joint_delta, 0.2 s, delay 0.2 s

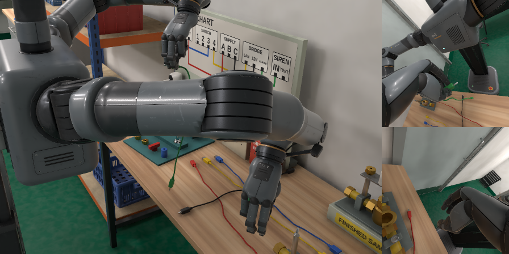R joints 93 79 -111 99 -78 99 -3, 417 -338 183, 0 0 -100, -83 -56 0, 26, tips 17 25 124, 25 68 125, 6 68 125, -13 40 67. L joints 99 71 -83 98 -34 92 88, 408 92 421, 1 0 -100, 77 64 1, 6, tips 17 -36 123, 25 -58 125, 6 -59 124, -14 -43 56. Torso joints 680. Base. Camera -33 -855 747, 42 79 -45, 89 -46 2

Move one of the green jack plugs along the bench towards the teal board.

R499499500499500499500499t500500500i500499500m500500500r500501499 L460633491570475570377494t503477490i499515494m500511495r500500500
